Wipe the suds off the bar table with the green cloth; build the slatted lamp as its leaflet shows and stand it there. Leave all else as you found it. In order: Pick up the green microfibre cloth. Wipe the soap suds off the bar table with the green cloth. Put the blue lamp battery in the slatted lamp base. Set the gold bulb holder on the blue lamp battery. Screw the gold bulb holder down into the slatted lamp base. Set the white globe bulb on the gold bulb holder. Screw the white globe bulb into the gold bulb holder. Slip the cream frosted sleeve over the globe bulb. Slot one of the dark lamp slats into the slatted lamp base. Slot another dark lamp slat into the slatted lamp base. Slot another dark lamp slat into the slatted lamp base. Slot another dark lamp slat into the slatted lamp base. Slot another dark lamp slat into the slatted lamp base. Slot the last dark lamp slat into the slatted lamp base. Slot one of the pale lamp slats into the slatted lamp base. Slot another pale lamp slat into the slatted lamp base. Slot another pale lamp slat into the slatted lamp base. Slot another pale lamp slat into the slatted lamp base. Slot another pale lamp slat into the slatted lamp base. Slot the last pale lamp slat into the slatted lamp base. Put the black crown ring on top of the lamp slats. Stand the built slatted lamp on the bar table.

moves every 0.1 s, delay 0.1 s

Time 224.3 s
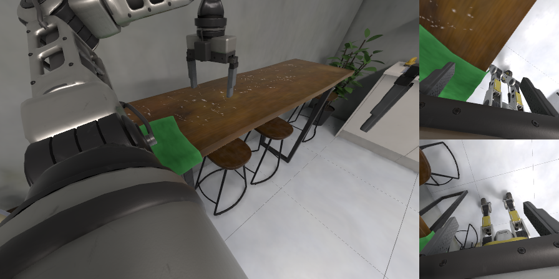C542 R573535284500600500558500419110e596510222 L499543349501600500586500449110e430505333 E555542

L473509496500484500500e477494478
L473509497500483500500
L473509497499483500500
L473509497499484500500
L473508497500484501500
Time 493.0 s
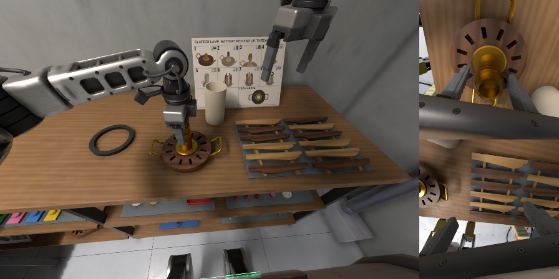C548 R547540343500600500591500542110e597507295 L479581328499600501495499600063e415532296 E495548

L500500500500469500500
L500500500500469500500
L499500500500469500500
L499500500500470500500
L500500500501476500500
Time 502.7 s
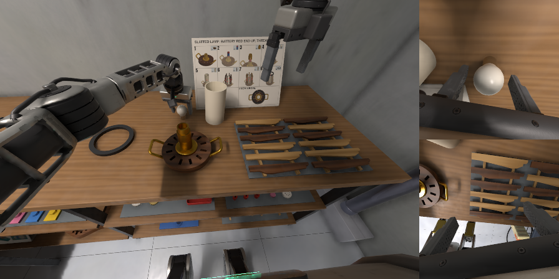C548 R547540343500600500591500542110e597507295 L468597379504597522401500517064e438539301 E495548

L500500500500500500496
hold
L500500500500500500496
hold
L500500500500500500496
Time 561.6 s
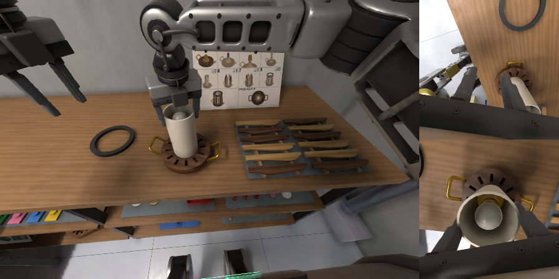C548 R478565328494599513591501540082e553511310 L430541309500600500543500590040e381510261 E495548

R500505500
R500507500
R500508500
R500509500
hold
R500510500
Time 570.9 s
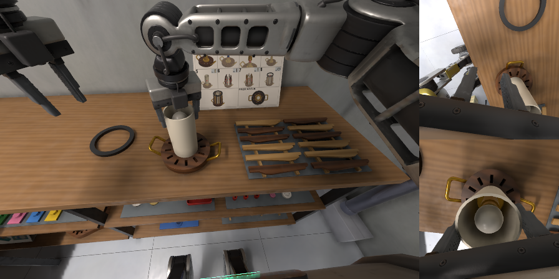C548 R478567329494599513591500540082e553512311 L430541309500600500543500590040e381510261 E495548

hold
R500507500
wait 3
R500504500
R500501500
R500500500
R500500499
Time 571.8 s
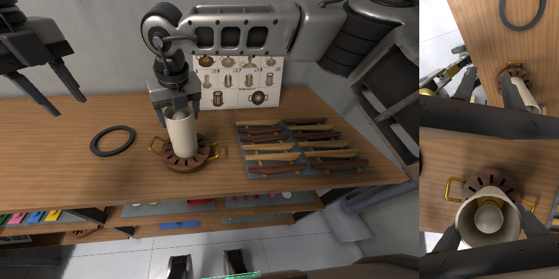C548 R478567329494599513591500541082e553512310 L430541309500600500543500590040e381510261 E495548

hold
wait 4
R500500500
R500499500
hold
hold
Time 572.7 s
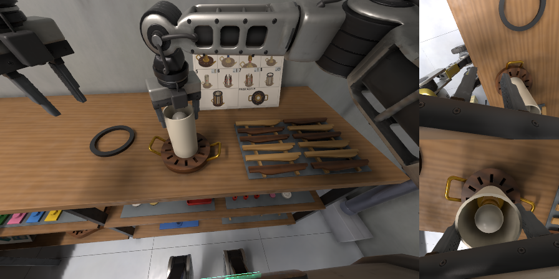C548 R478566328495599512591500541082e553512310 L430541309500600500543500590040e381510261 E495548

hold
hold
hold
hold
hold
R500499500
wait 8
R500499500
R500498500
hold
hold
hold
hold
hold
hold
hold
R500500500
R500501500
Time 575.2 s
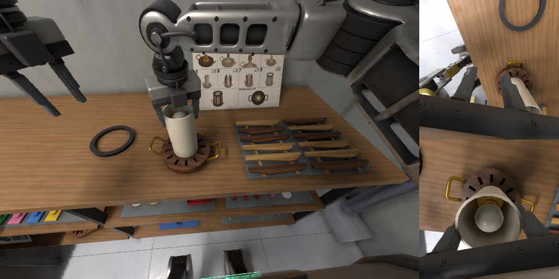C548 R478566329495599512591500541082e553512310 L430541309500600500543500590040e381510261 E495548

hold
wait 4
R501500499
hold
R500501500
hold
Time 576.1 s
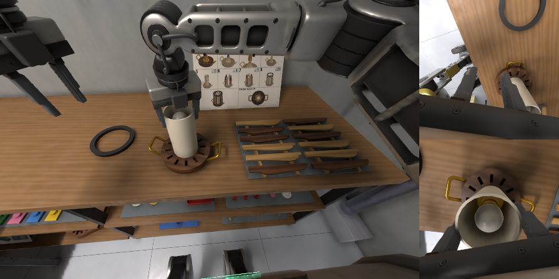C548 R478566328494599513591500541082e553512310 L430541309500600500543500590040e381510261 E495548

R500500500
hold
hold
hold
R500500499
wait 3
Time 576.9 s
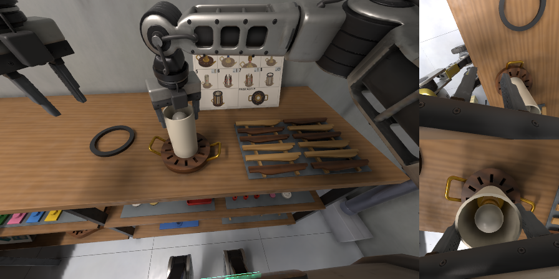C548 R478567328495599513591500541082e553512310 L430541309500600500543500590040e381510261 E495548

hold
hold
R501502500
R501504500
R500506500
R500507500
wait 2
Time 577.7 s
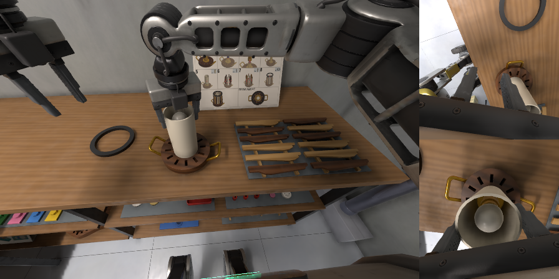C548 R478567328494599513591500541082e553512311 L430541309500600500543500590040e381510261 E495548

R500508501
hold
R500507501
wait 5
R500503501499500500514
R500504500499500500518
R500502500
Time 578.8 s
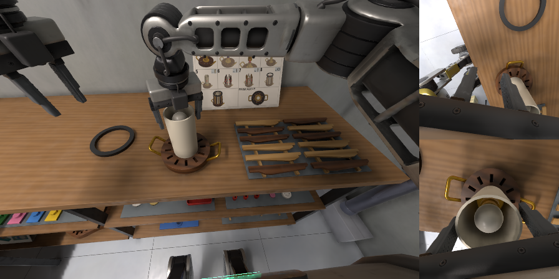C548 R478567328494599513591500541100e553513310 L430541309500600500543500590040e381510261 E495548

R501497499
R501496500
hold
hold
hold
R500490499
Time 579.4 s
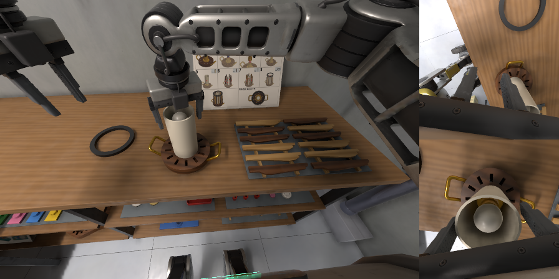C548 R478567328494599512591500541100e553512310 L430541309500600500543500590040e381510261 E495548

R500479499
R500467498
R502462497500501500495
R509473497499506500500
R517488497498512500494
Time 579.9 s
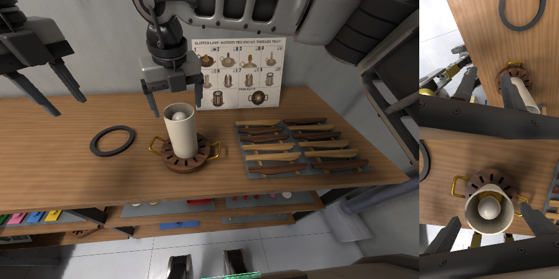C548 R479552327494599512592500539095e554505309 L430541309500600500543500590040e381510261 E495548

R522499496498515500500
R524503495498517500494
R525505495498518500500
R525505495497518500495
R525504495497517500500
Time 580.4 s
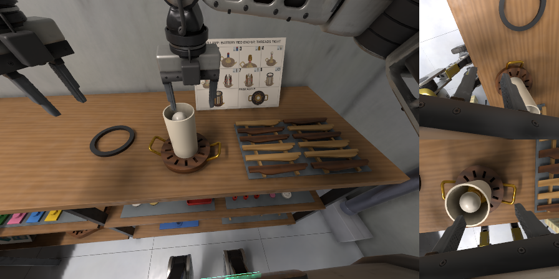C548 R492552325497599510600502510077e565505308 L430541309500600500543500590040e381510261 E495548

R525504495498517500494
R525504495498518500500
R524504496497518500494
R524504496497517500500e521498493
R524503495498517500494
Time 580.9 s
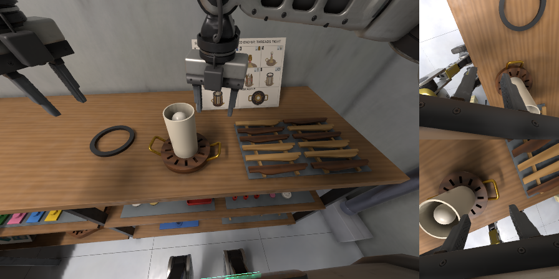C548 R504554323499600506598502479065e575506306 L430541309500600500543500590040e381510261 E495548

R524503494498518500500
R525504493497518500494
R525504494497517500500
R524504495498517500495
R521506494498518500500
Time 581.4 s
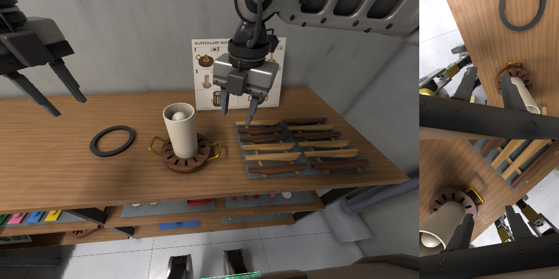C548 R517556320500600502586501448053e587506301 L430541309500600500543500590040e381510261 E495548

R518509494499518500497
R514514494499517500500
R510518493499517500496
R508519492500518500500
R508518492500518500497
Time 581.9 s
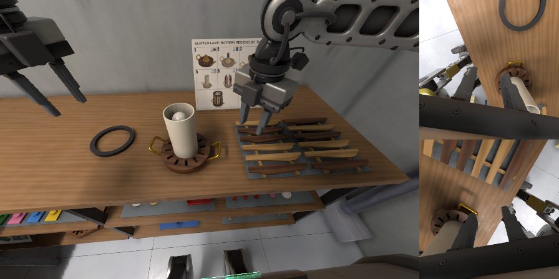C548 R527564316500600500561500421041e597510297 L430541309500600500543500590040e381510261 E495548

R509517492500518500500
R509517492500517500497e509503494
R509517492500517500500
R509517492500518500496
R509518492500518500500
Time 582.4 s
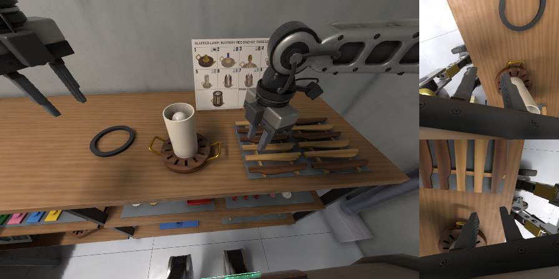C548 R532573312500600500531500405031e602513294 L430541309500600500543500590040e381510261 E495548

R509519493500517500500
R507524495500513500500
R504531497500508500500
R502530499
R500524500500501500500
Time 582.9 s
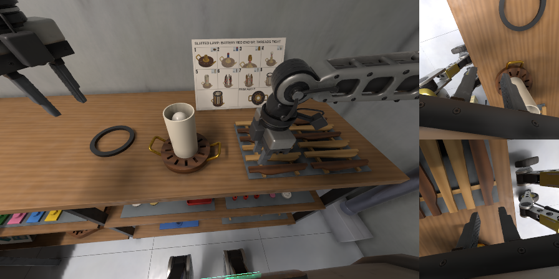C548 R535587309500600500508500400031e604520293 L430541309500600500543500590040e381510261 E495548

R500513501
hold
hold
hold
R500504500
R500508501e497500502
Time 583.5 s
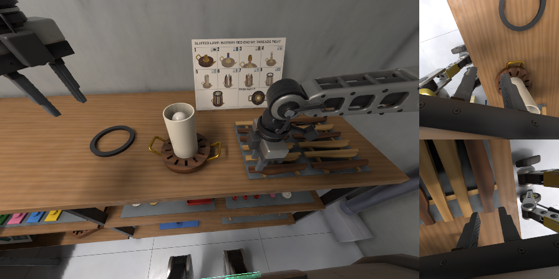C548 R536591309500600500507500400031e604522294 L430541309500600500543500590040e381510261 E495548

R499512501
R499514501
R499516500
R499515500
R500513500
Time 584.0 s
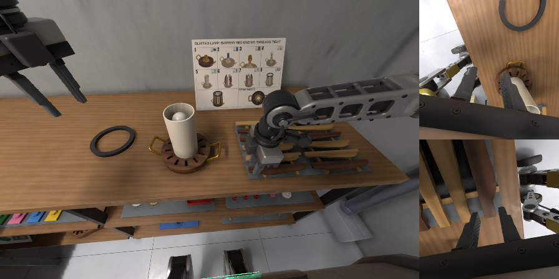C548 R535599309500600500508500400031e603525295 L430541309500600500543500590040e381510261 E495548

R500509501501499500500
R500505500
R500501500500500500500
R500500500
hold
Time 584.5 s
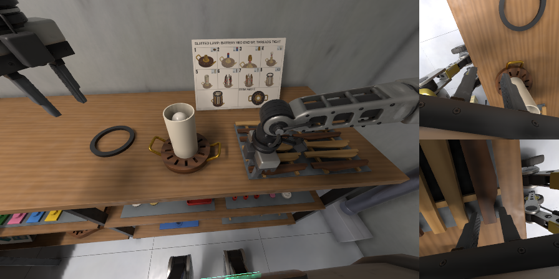C548 R535602309500600500508500400031e602526296 L430541309500600500543500590040e381510261 E495548

R500500500500500500468
hold
hold
hold
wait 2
R500490500 L504500500499496499500
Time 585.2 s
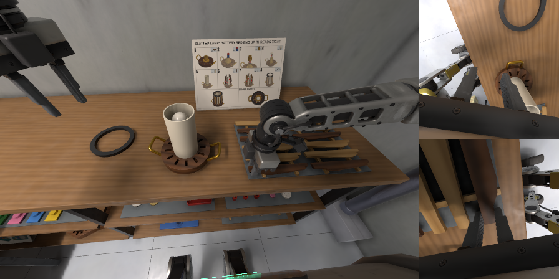C548 R535602309500600500508500400020e602526296 L430541309500600500543500590040e381510261 E495548

R501480500500501500500 L509500501498492498500
R502476501498505500500 L516499501496488497500
R503479503495509499500 L521498501495484496500
R503485505493513498500 L522498501495483496500
R503490506492516498500 L522499501496483496500
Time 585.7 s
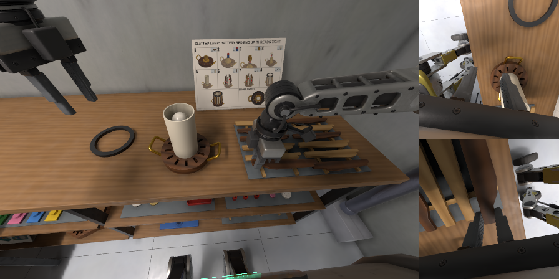C548 R536592311501600494495494400020e603522294 L438541310506600494520505598040e385508266 E495548

R503492505492517498500 L522499501496482495500
R504492505492517498500e498495501 L522499501495482495500
R504492506492517498500 L522499501495483496500
R503492507492517498500 L522498502495483496503
R503492506492517499500 L522497502495483495500e506494505
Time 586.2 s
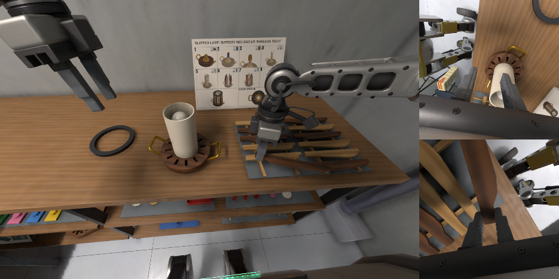C548 R538587314500598479463480409020e602520295 L450539310517598489488513598043e389506271 E495548

R502492505492517499500 L522498501496483495496
R503492505492517498500 L522497501496483496500
R503492505492516498500 L522497502495483496500
R503492506492516498500 L522497503495482495500
R502492506492517498500 L522498503495482495500
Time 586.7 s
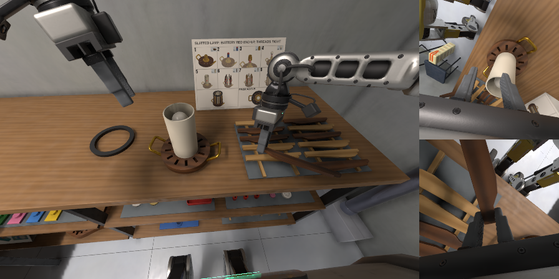C548 R539583317494593465437469429020e601520296 L462538311529595488458524588039e392504274 E495548

R502491506491517498500 L522498502495483495500
R502491506492517499500 L523498502495483496503
R502493505492517499500 L522498502496483496500
R502495504492517498500 L522497502496483496500
R501497503492517498500 L522497502495483495496
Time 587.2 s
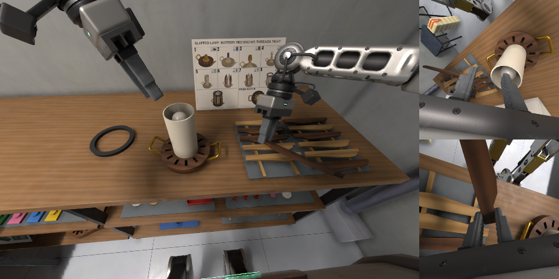C548 R540578319483587454417462459020e601520296 L475537313540591491435535568042e395503277 E495548

R500499502492517498500e501499499 L522498502495483495495e505493502
R499499502492517498500 L523498503495482496500
R499498502492517499500 L522498504496482496500
R500499503492517499500 L521498504496483495500
R499499503492517498500 L521498504495483495500
